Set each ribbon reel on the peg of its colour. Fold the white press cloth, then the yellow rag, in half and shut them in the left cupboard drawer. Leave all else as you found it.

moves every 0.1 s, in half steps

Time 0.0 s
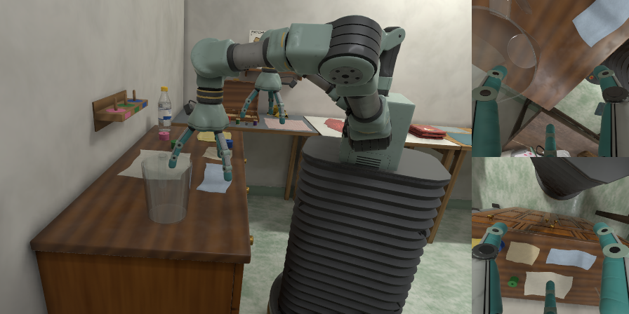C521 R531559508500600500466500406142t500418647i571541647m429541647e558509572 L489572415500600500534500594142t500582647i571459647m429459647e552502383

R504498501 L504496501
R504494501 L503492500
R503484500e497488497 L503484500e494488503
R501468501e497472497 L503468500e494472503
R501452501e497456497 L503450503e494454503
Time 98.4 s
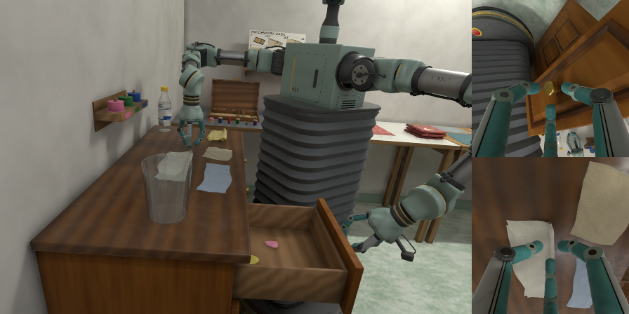C521 R463593518500600501588500452028t500478647i519511646m481511647e459515585 L593628424447579531459508409040t500529647i523487646m476487646e652517404

L530410476494504497500t500501500e579442554
L514392477489508494500e576430557
R501500501 L487392487484512490500e555430544
R501500501500498500500 L459396496480512486500
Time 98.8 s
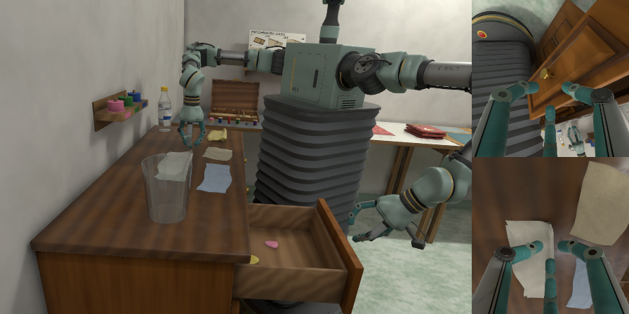C521 R463593518500600501588500452028t500478647i519511646m481511647e459515585 L595615421449581531455506411044t500530647i525485646m474485646e658508409

R500500503 L434410504477512486500
L412428514480512486500
R500502503 L400444521483512489500
L398458528486512491500
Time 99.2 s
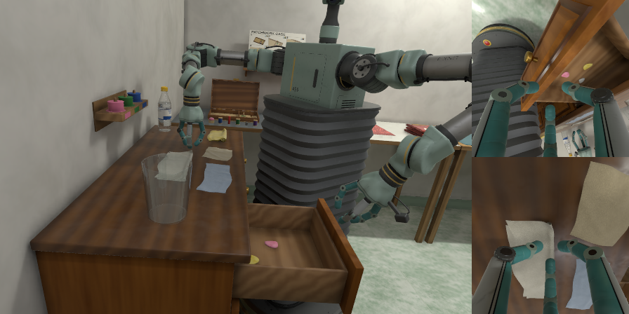C521 R463594518500600501588500453028t500478647i519511646m481511647e459515585 L582604423458587526449501414044t500530647i525485646m474485646e655500407

L392466531487512493500
R504498501 L381468537486512491500
L368470541484510490500
R501500501500498500500 L357472546484510490500e405708470
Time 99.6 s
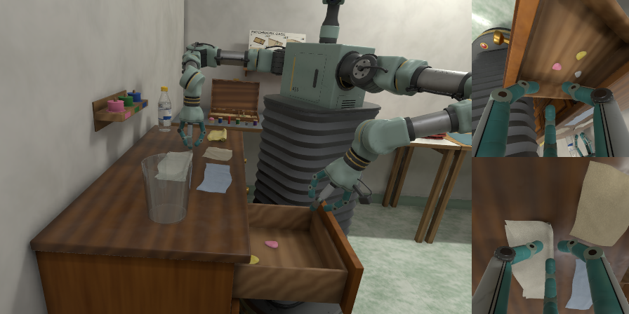C521 R464594518500600501588501453028t500478647i519511646m481511647e459515585 L563600429464591522443497418044t500530647i525485646m474485646e649516403

R501502501 L354476549484510490500e360706476
L351478555486512489500e319676480
L351482558486512489500e291634488
R501500504 L353484562487514487500
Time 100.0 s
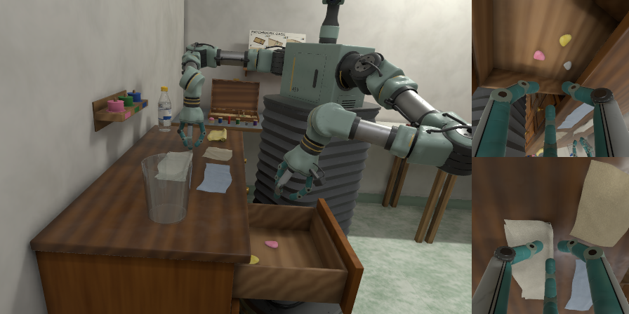C521 R464595517500600501589501454028t500478647i519511646m481511647e459515585 L539597437470594517438495422044t500530647i525485646m474485646e625546399

L354486563487514487500
R503500503499498501500 L354488566487514487500
L354490566489514489500
L354492566489514489500
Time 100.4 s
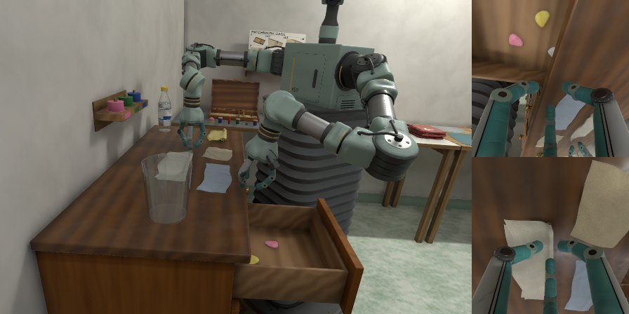C521 R464595518499600500589501454028t500478647i519511646m481511647e459515585 L516596447478597513431495427044t500530647i525485646m474485646e591553402

L357494566489514489500
R501500501 L357496569487514487500e320464566
L358496571487514487500e327452576
L357496572487516487500
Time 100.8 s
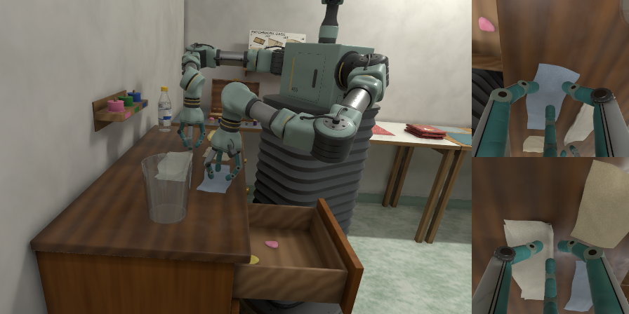C521 R464595518499600500589501454028t500478647i519511646m481511647e459516585 L492596457487599508425496433044t500530647i525485646m474485646e561549411

L363496572487516487500
L371496575487518484500
L388494569487518484500
L414494561489516486500
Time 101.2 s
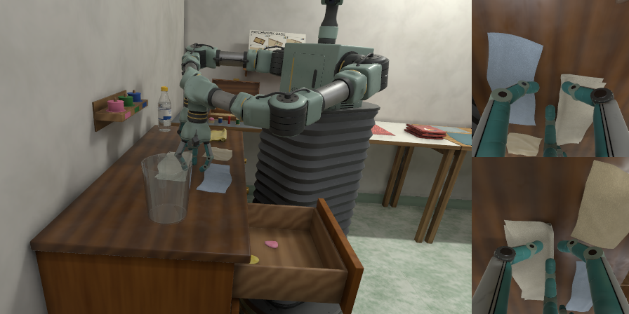C521 R463595518499600500589501454028t500478647i519511646m481511647e459516585 L474596468495600503420498440044t500530647i525485646m474485646e537540429

L443494542493514490500
R504498499500498500500 L472494523
L490496507499504499500
hold
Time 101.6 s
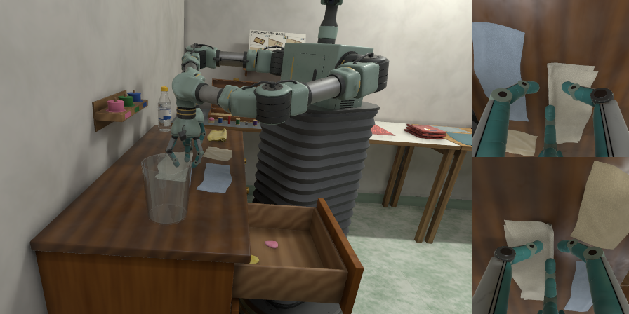C521 R464595518499600500589501455028t500478647i519511646m481511647e459516585 L466595473501600500416500445044t500530647i525485646m474485646e529536440

hold
hold
hold
hold
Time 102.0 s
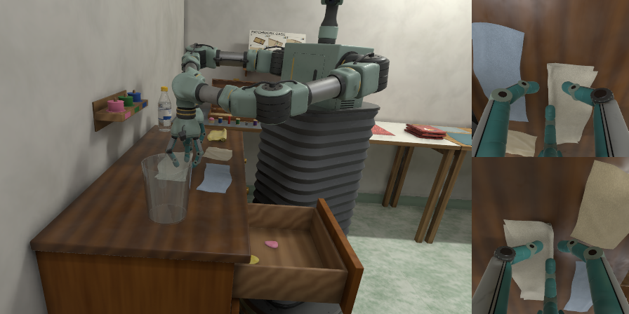C521 R464595518499600500589501455028t500478647i519511646m481511647e459516585 L466595473500600500416500445044t500530647i525485646m474485646e529536440

R504496499
L506498497
hold
R504496499
hold
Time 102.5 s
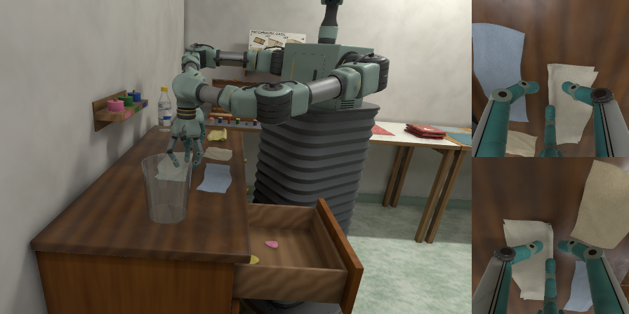C521 R464595518499600500589501455028t500478647i519511646m481511647e459516585 L467595473500600500416500445044t500530647i525485646m474485646e529536439

hold
R504510501 L504510499t500495500i496502500m503502500
R506524503 L506524497
R506536503 L506536497t500495500i496502500m503502500
R504540501 L506540497t500496500i496502500m503502500e503518506
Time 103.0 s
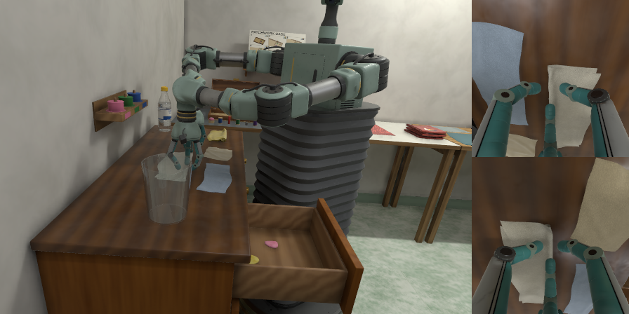C521 R464598518499600500589501455028t500478647i519511646m481511647e459518585 L467598472500600500416500445036t500525647i522487646m476486646e529538440

R504538501 L504538499m503502500e500514508
R504534501 L504534499m503502500
R504522501500500500500 L504522499t500498499i497502499m502501499
Lt500493498i492505497m507504497
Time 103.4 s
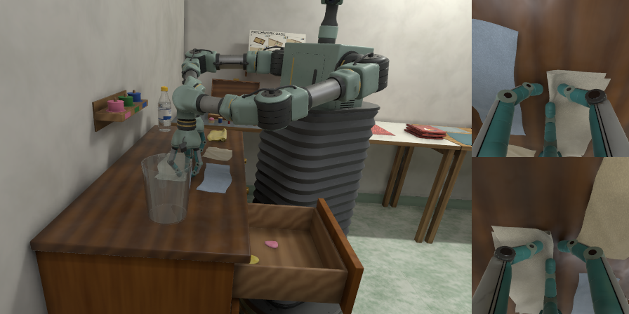C521 R464604518500600500589501455028t500478647i519511646m481511647e459521584 L467604472500600500416500445030t500522646i519489646m479488646e530540440

R503504500 Lt500499500i499501500m501500500
Lt500497499i496502498m504502499
Lt500495498i494504497m507504498
Lt500497499i496502498m505503498
